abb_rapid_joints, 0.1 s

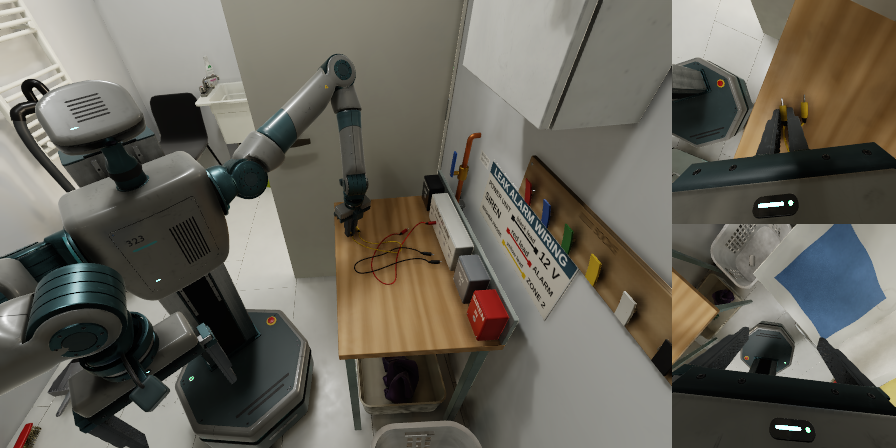R joints 115 30 -89 108 -65 96 -100, 512 -101 349, 0 0 -100, 0 -100 0, 128. L joints 21 117 -78 136 73 -46 -157, 130 559 15, -21 2 -98, 13 99 0, 12. Torso joints 621. Base. Camera 816 -8 848, -60 44 -66, 65 76 -8
T_ROB_R: MoveAbsJ [115.3,30.0,-89.4,108.2,-65.0,95.5,-100.4], vmax, fine, tool0;
T_ROB_R: g_MoveTo 128.0;
T_ROB_L: MoveAbsJ [20.7,116.9,-78.1,136.5,72.6,-45.7,-157.3], vmax, fine, tool0;
T_ROB_L: g_MoveTo 11.9;
Set_torso [621.0];
Set_base [0.0,0.0,0.0];

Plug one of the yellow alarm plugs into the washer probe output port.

T_ROB_L: MoveAbsJ [20.8,117.1,-78.0,136.7,72.7,-45.9,-156.4], vmax, fine, tool0;
T_ROB_L: g_MoveTo 0.0;
